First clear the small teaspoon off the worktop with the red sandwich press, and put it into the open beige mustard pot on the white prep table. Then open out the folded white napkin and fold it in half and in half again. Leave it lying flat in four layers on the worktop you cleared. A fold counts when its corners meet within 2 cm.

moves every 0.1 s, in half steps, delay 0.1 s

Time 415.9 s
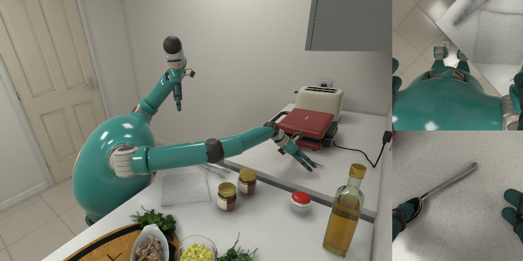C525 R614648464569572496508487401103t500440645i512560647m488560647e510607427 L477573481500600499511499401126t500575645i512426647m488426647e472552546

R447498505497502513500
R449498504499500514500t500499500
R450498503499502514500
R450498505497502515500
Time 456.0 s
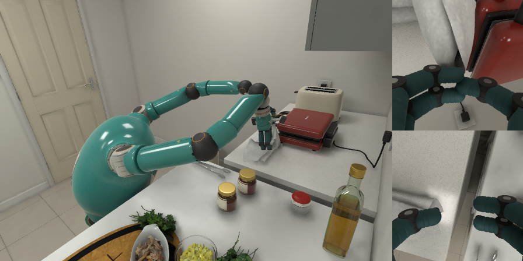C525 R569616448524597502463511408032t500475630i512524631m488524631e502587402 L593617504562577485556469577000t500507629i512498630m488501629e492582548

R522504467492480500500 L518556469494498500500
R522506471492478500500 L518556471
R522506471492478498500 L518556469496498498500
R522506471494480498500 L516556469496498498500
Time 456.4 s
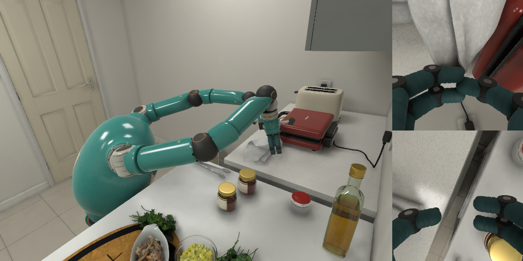C525 R574617441524597500479505402032t500475630i512524631m488524631e502588402 L597629497562576483555472579000t500507629i512498630m488501629e495591541

R522506473494482500500 L516550473496498500500
R517506477494484500500 L513544477
R511502487496490500500 L507526486498498500500
L502506494
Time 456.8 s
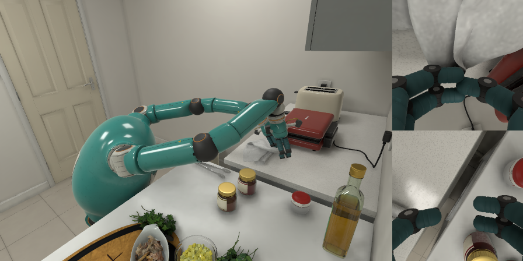C525 R579619435524597499494501400032t500475630i512524631m488524631e503588403 L600641491563576482554474580000t500507629i512498630m488501629e496599532

L500498500
hold
hold
Li500506497
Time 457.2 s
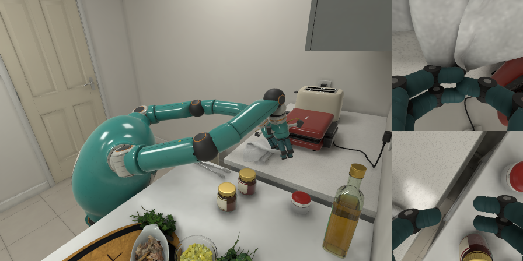C525 R579618435524597499495500400032t500475630i512524631m488524631e503588403 L601642490563576482553475581000t500507629i512498630m488501629e496600531

R500500500 Lt500498497i500500499m500497500
Lt500509501i500488501m500485502
Lt500516501i500481501m500483501
Lt500517502i500480501m500480502
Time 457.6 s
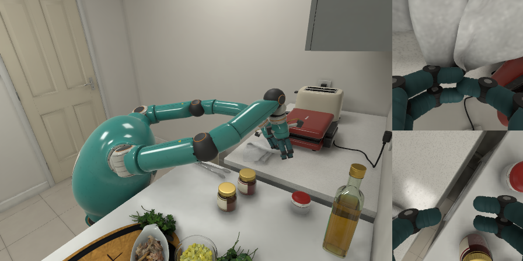C525 R579619434524597499495500400032t500475630i512524631m488524631e503588403 L601642490563576482553475581000t500508629i512496630m488497629e496600532

Lt500511501i500487500
Lt500504500i500494500
hold
Lt500500499
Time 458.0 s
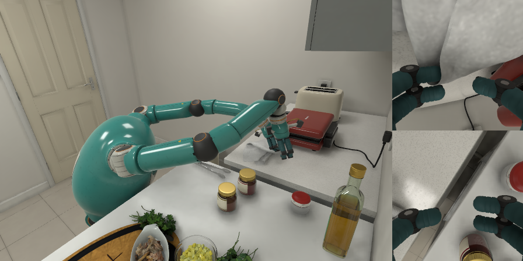C525 R579619435524597499495500400032t500475630i512524631m488524631e503588403 L601642490563576482553475581029t500524631i512477631m488479631e496600532

hold
hold
hold
L488480501500498506500
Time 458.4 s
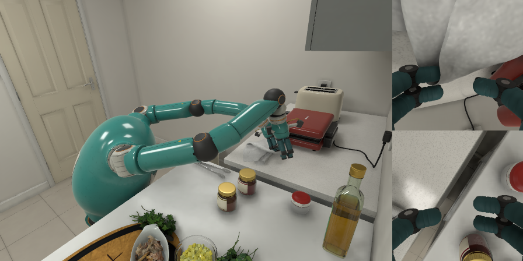C525 R579619435524597499495500400032t500475630i512524631m488524631e503588403 L601642490563576482553475581030t500524630i512477631m488478631e496600532

L476458501499496512500
L468442500499494514500
L462444502499492518500
L456452498499490520500
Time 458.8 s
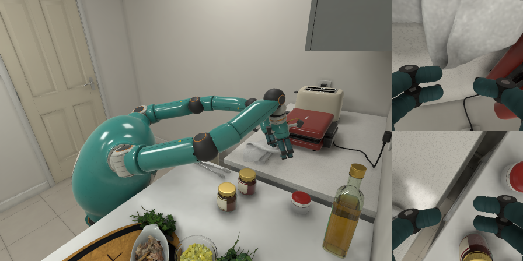C525 R579618435524597499495500400032t500475630i512524631m488524631e503588403 L596634490558580484553479582030t500524630i512477631m488478631e495595532

L450468493501488522500
L445482489501484524500
L443496485501480526500
L441504483500480528500
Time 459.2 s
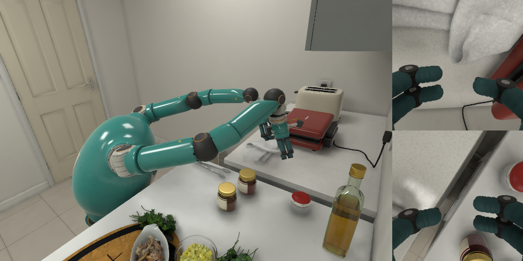C525 R579619435524597499495500400032t500475630i512524631m488524631e503588403 L585626489546588488547487587030t500524630i512477631m488478631e493588530

L439510481498480528500
L439510481499478526500
L439512483501478526500
L441518483501482526500
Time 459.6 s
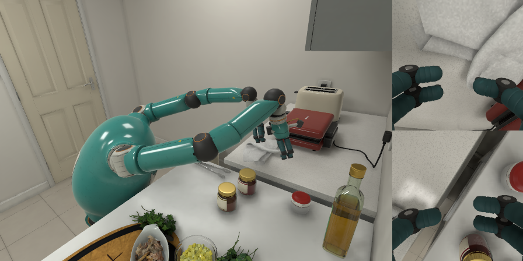C525 R579619435524597499495500400032t500475630i512524631m488524631e503588403 L572628485529596493534496594030t500524630i512477631m488478631e492586527

L447528481501484526500
L453540483503484524500
L455548481505486522500
L463544484505490518500
